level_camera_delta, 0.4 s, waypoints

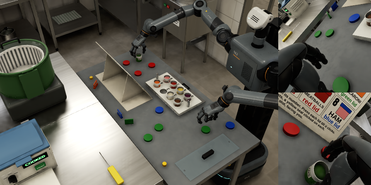R -40 1286 1782, 0 100 0, -86 0 -50, 62, tips 17 7 124, 27 86 125, 6 86 125, -13 40 67. L 338 1254 1112, -1 100 0, 98 1 18, 65, tips 17 -6 124, 27 -88 125, 6 -88 125, -13 -40 66. Base. Camera 1349, -2 68 73, 100 3 0

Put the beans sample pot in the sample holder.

R499528500500500500501t500500500i500500500m500500500r500500500 L502546498500500500501t500500500i500500500m500500500r500500500 B500500500
